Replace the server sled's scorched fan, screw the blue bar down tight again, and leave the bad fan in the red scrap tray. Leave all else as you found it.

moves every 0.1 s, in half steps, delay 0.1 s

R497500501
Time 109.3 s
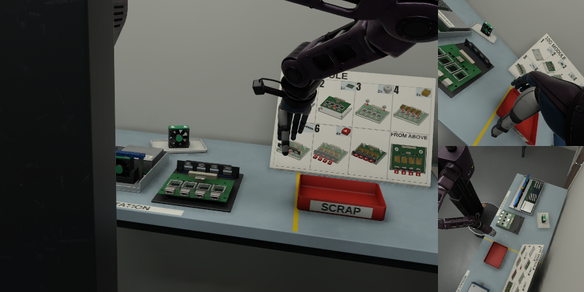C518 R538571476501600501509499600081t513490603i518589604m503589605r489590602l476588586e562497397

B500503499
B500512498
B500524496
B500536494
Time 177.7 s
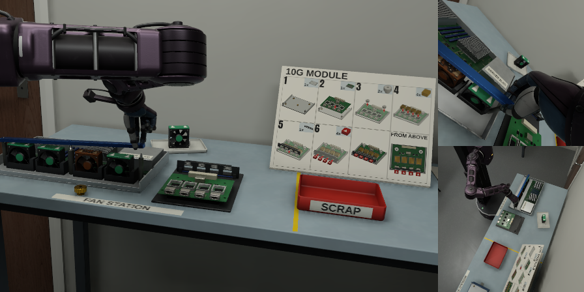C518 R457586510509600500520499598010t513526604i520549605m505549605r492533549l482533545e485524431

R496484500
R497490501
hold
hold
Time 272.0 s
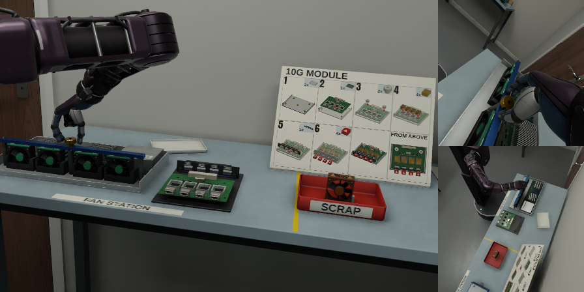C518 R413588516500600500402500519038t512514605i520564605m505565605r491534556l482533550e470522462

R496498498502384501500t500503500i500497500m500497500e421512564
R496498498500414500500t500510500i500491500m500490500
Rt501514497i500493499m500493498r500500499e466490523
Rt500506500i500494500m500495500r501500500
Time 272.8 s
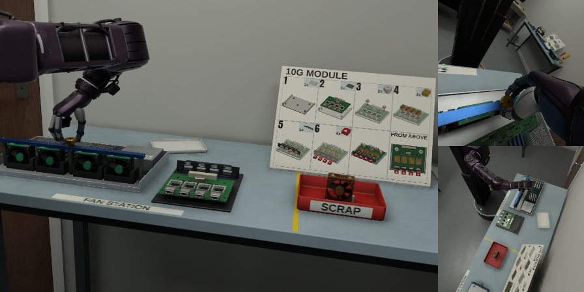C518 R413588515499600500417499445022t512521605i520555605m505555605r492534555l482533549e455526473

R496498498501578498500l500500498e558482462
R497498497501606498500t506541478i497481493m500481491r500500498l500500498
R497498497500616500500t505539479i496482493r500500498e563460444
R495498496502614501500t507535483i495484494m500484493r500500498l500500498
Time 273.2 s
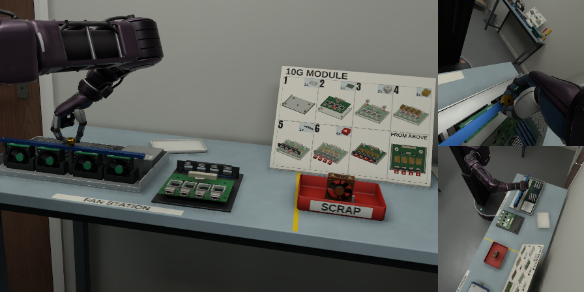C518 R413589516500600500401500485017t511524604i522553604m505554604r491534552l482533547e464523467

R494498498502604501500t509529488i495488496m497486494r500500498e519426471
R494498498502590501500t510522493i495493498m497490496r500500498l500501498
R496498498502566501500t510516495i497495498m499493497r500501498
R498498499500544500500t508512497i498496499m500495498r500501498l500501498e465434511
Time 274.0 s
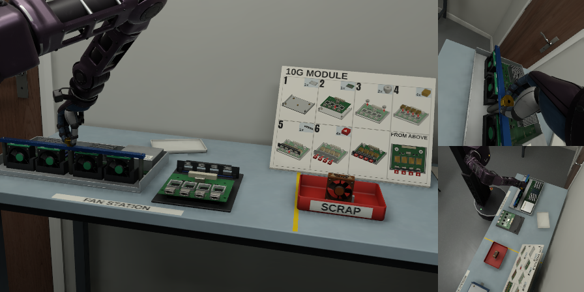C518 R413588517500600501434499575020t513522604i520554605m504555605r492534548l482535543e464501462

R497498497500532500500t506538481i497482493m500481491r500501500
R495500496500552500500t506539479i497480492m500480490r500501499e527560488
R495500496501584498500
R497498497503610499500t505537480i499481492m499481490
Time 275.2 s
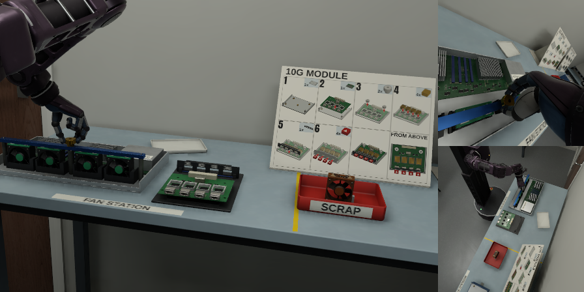C518 R415588517501600499588500547019t512524604i520555605m505557605r492536547l482535543e441504478

R500500496500428500500t502496500i499504500m500503499
R499500497500392500500t501489500i500510500m500509500r500500501l500499502e569488466
R497500497499384502500t499489500i500510500m500509500r500499503e612526452
R499500497500380500500t499494500i500505500m500504500r500497504l501498505e629556438
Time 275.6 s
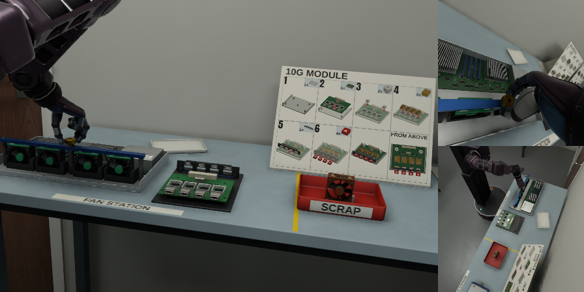C518 R414588517501600500565499576029t514519604i519560605m505560605r492536547l481535543e445500475

R501498498502382501500t499499500r500499505l500499502e622566428
R501498498502382501500t499502500e600560428
R499498497499380502500r500500503l500500501
R496498498501402503500
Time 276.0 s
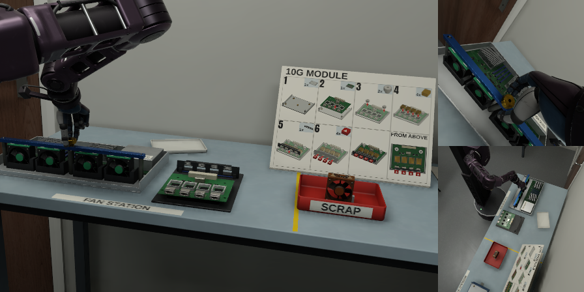C518 R414589517501600500488500599039t513513604i519565605m505565605r492534552l481533546e468511462

R495494502503434503500r500500502
R497498501502456501500r500500502l500500501
R500498500502464501500l500500501e478466510
R501498503502466501500l500500501
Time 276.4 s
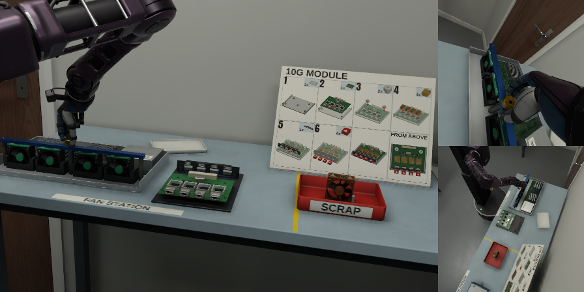C518 R413589516500600500439500579038t513514604i519565605m505565605r492534555l482533548e467505461

R499498502500464500500l501500502
R498500499500460500500
R499500497500444500500
R499500497500426500500
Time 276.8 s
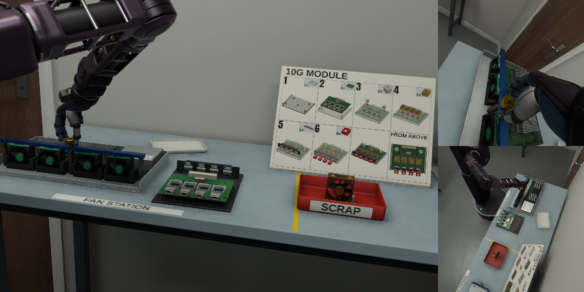C518 R413588517500600501421499562038t513514604i519565605m505565605r492534556l482533550e469510460

R497498497500408500500e490568518
R496498498500396500500
R494500498502386501500e441534557
R496502498500382500500
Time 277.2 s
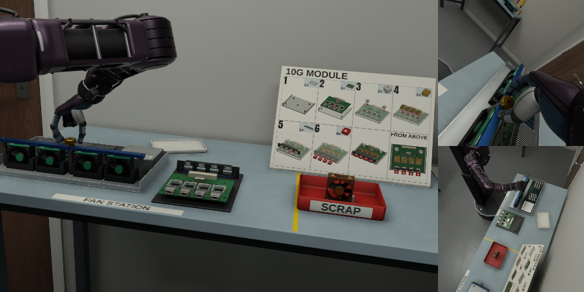C518 R413588516499600500400499507038t513514604i519565605m505565605r492534556l482533550e468524463

R496500498500398500500t500509500i501490500m500491500e424504555
R498498499500442500500t500507499i500496499m500497499
Rt500502500i500497500m500498500
R500498496502500496500t499498500i500495500m500495500
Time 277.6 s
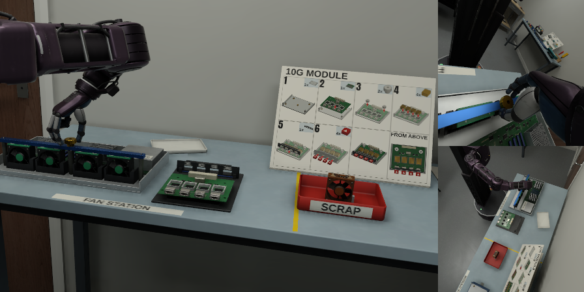C518 R413588515497600500417498445029t513518604i520559605m505559605r492534556l482533550e455526473

Ri500496500m500496500
R498500499499504497500i500495500m500495500
R497500501498520499500t500507499i500497499m500498499
R498500499500562500500t502524494i499489497m500491497r500500498l500500498e546486469
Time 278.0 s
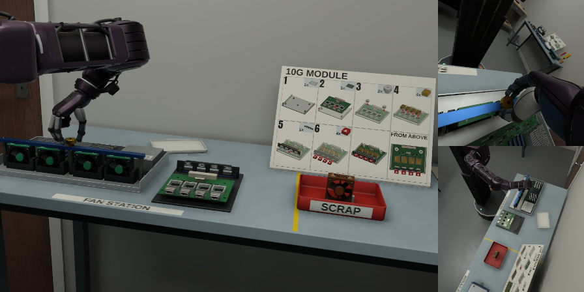C518 R413588515499600500417499445027t513517604i520556605m505556605r492534556l482533550e455526473

R501500498503598499500t500505500i500500501m500498500r499500500l500499500
R499498497502616501500t502511498i499494499m500496499r500500499
R497498497499600502500t505525491i497486495m499487495r500500498l500500499e552464450
R496498498499560502500t507539480i496478490m499480489
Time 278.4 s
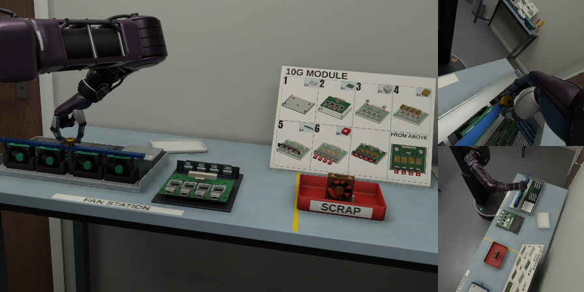C518 R413589516500600501400500499022t511521604i520555606m505555605r491534555l482533550e466522465

Rt508538481r500500497l501500498
R498498499502504501500t509539480i499477490m499479490l501500498
Rt509540479i503477490m500481491r500500498
Rt508538481i503478491m500482492r500500498l500500498
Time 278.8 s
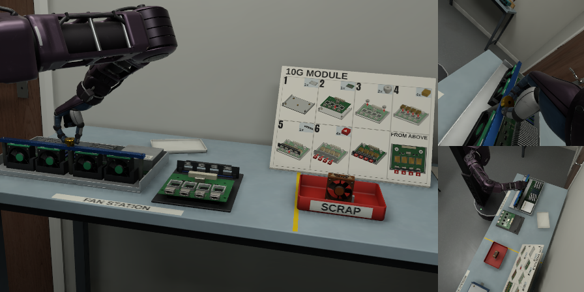C518 R413589516499600501403499525019t510522604i514553605m504553604r492534552l483533547e469518462

R497498497500502500500t506533485i501482493m498484492r500500498l500500498
R498498495499528497500t505525490i501486495m497487494r500500498
R497500497499564497500t504519494i501489497m498490496r500500498l500501498
R497500497501578498500t505515496i500491498m499492497r500501498e474404504
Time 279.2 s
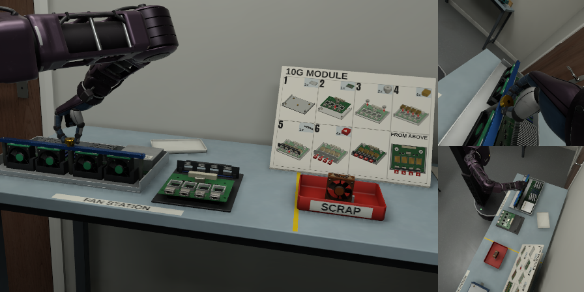C518 R413589517499600501405499532019t511522604i518554605m505553605r492533550l482533545e470517461

R498498495502560501500t507513497i499493498m500494498
R499498497500542500500t509512497i499494498l500501499e465436511
R500500496498532499500i499493498r500501499e486474503
R496500494498530499500t510516496i498492497m499492496e507502494
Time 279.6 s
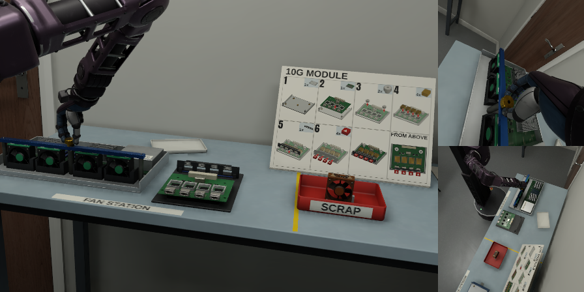C518 R413589517500600501427499568019t508521604i521553605m505554605r492534548l482534544e464501463

R498500495500530500500t511521494i498489496m499489495
R497498497500532500500t512523492i497487495m499486494r499501499
R497498497500532500500t513527490i497486495m500485494
R497498497500526500500
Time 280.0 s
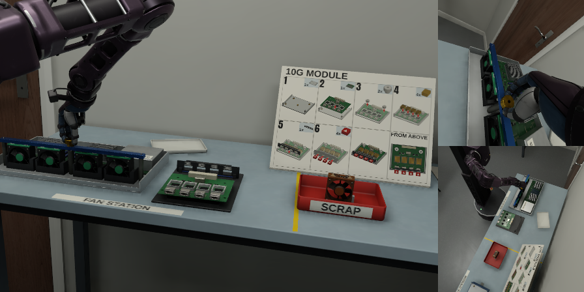C518 R413589517500600501442499582018t508522604i521553605m505554605r492535547l482535543e468505461

Rt514526490r500501500
R497498497501506498500t514525491
Rt515521493i497488496m498488495
Rt514518494i498490496m498489495
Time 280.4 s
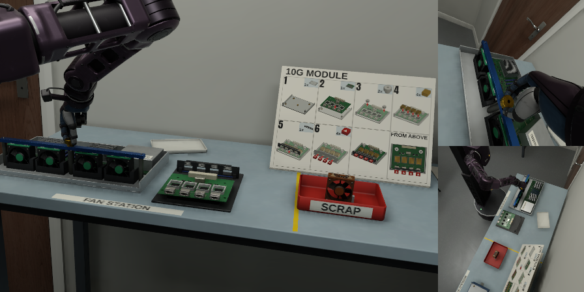C518 R413588517500600501452499588018t508523604i521553605m507554605r491536547l482535543e470509460

R495498496500506500500t512513497i498492498m498491497
R495500496500532500500t511512497i498493498m499493497e513534495
R497500497500556500500i498492498m499492497
R497498497500548500500t511512498
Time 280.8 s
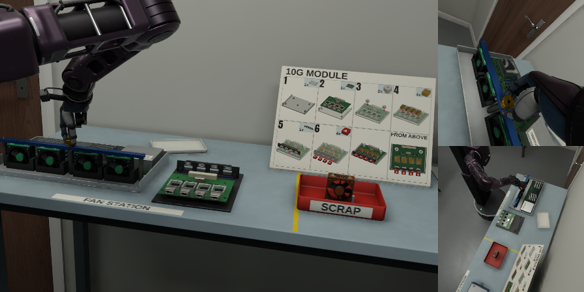C518 R413588517500600501458499591019t508522604i520553605m505554605r492536547l482535543e470511459

R499498497t510515496i498491497m500489496
Rt504520494i498489496m500486494
Rt504520493
Rm500485493
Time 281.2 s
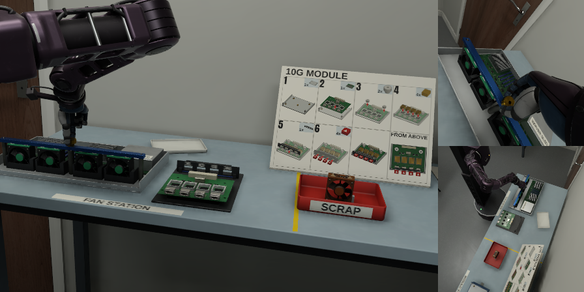C518 R413588517500600501478499597018t515523604i520551605m505555606r492536547l482535543e471515460

R501500498501518498500t503519494
R503500499501548498500t503518494m500486493
R503500499500556500500
R503500499500536500500t504517495i498491497m498487495
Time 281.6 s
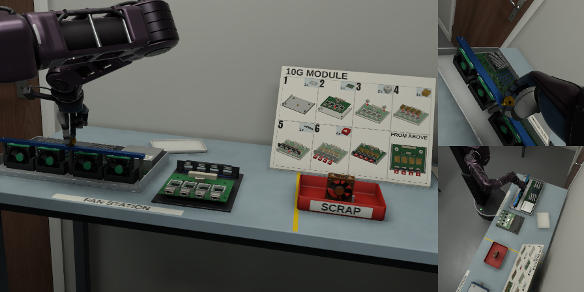C518 R413588517500600501490499600018t513523604i521551605m506556606r492536547l482535543e470516461

Rt507517495i498493497m498486494
R506498496t502515495m498484493
Rt500513496m499485494
Rt499509497i499496498m500488495
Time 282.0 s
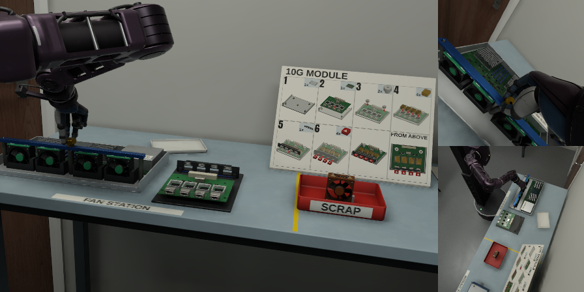C518 R413588518500600501505499600014t517526604i520549604m505556605r492536547l482535543e468518463

Rt500503500i500499500m500496499
Rt500499500i500501500m500501500
Rt500497500i500503500m500503500
Rt500495500i500504500m500504500
Rt497485500i500516500m500511499r500498502l500500501
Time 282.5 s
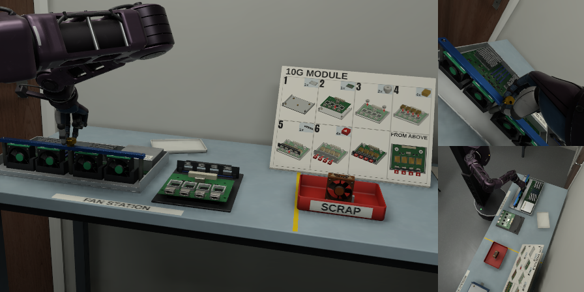C518 R413588517500600501506499600019t518524604i521552605m505559606r492536547l482535543e468518463

Rt496488501i499518500m500511499r500499503l500498505
Ri499517499m500506499r500498506l500499504
Ri499505500l500499502
Rt499499500i500498500m500498500r500500502l500500501
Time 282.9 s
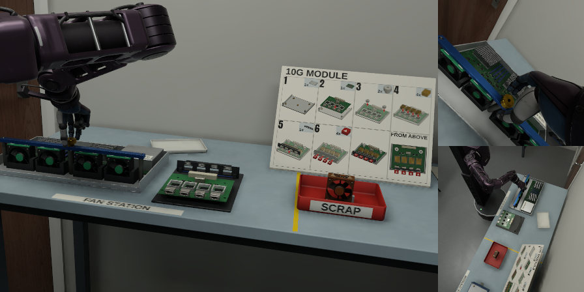C518 R414588517500600501506499600046t514512605i520570605m505570605r492535550l482533547e469518463

R498496499t499500500r500500502l500500501
R499484497
R498468495t499496499i500503500m500504500l501500501
R494456484r500500502l501500501
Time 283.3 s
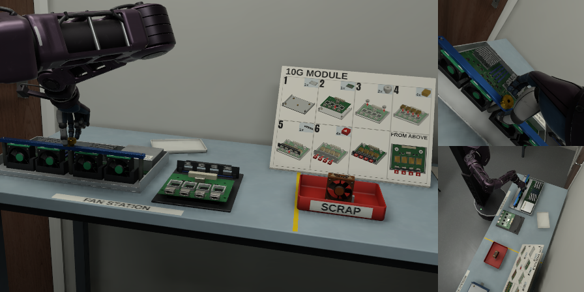C518 R414587517500600501506499600045t513511605i520568605m505568605r492534554l481533548e469517462

R491448475t500494500i500506500m500506500l500500501e505464487
R490444463t500493500i500507500m500507500l500500501
R487442455t500495500i500504500m500504500l500500501
R485444454t500491500i500508500m500509500
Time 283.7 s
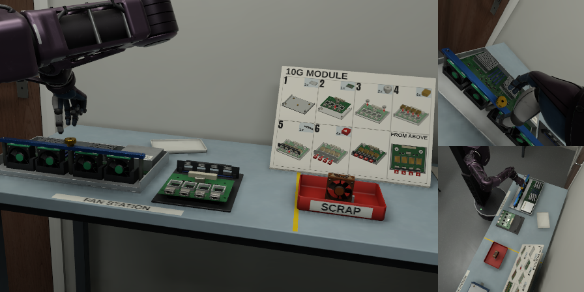C518 R413577513500600501506499600057t513505604i520574605m505574605r492534555l482533549e470511460

R485444454t500495500i500504500m500505500
R486446457t500490499i499508500m500510500e501460483
R487450460t500496500m500505500e495446481
R489464469t500493499i500506499m500507500e494454484
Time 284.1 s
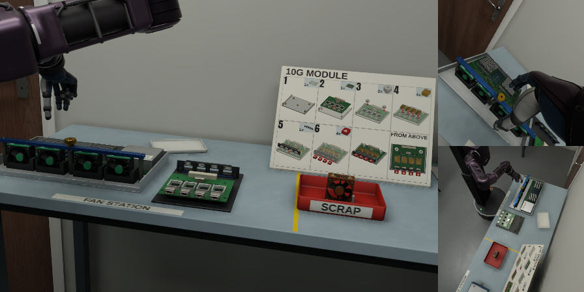C518 R411566504500600501506498600073t513497604i520582605m505582605r492534556l482533550e471504456

R493478480i500504499
R496488490i500504499
R498494495
Rm500501500
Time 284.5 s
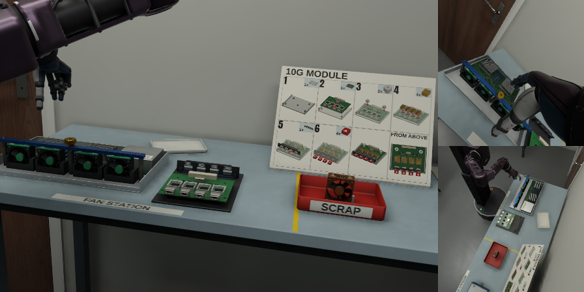C518 R409561499500600501506499600081t512490603i520588604m505589605r492534556l482533550e471498454

hold
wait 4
R497500501
hold
hold
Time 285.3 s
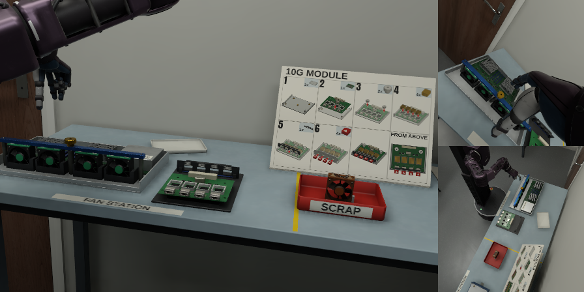C518 R409561499500600501506499600081t512490603i520590604m505590605r492534556l482533550e471497454

hold
hold
hold
hold
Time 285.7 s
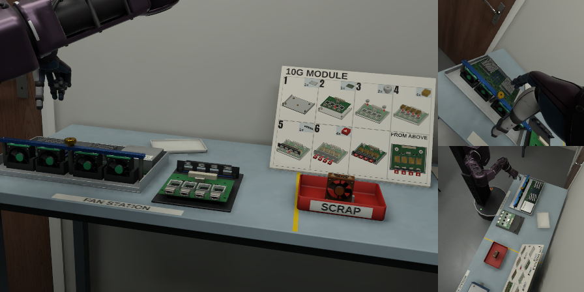C518 R409561499500600501506499600081t512490603i520590604m505590605r492534556l482533550e471498454

hold
hold
hold
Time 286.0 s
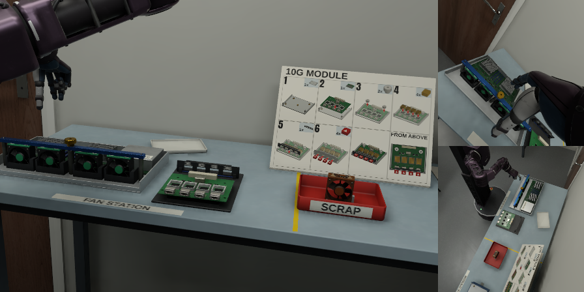C518 R409561499500600501506499600081t512490603i520590604m505590605r492534556l482533550e471498454

hold
hold
hold
hold
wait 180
done
